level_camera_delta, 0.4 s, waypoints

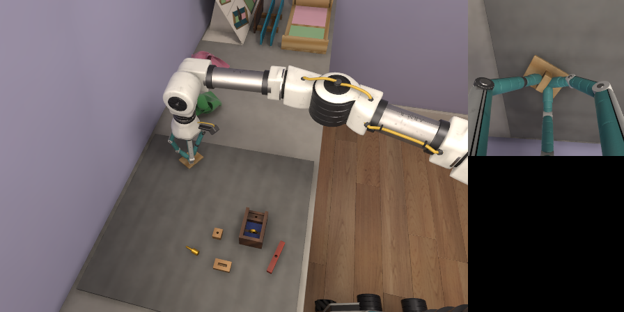R -169 814 608, -9 99 9, -68 0 -73, 7, tips 0 -13 199, 5 7 198, -6 7 197. Camera 846, -3 80 60, 100 3 0

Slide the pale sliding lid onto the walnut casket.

R499500500499501500493t500512496i492492496m508492496
